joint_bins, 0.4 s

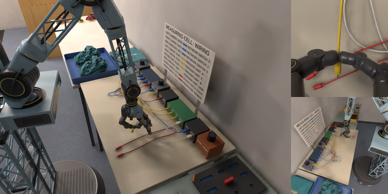R joints 8 40 3 130 -11 10 20, 539 -46 58, 1 0 -100, 97 -26 1, 0, tips 0 -13 158, 30 97 176, 0 7 161, -30 95 176. Torso joints 606. Base. Camera 413 -843 909, 19 76 -62, 97 -23 1

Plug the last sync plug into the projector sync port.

156 136 144 104 97 145 99 0 128 128 128 128 128 128 128 128 128 128 128 128 128 128 128 128
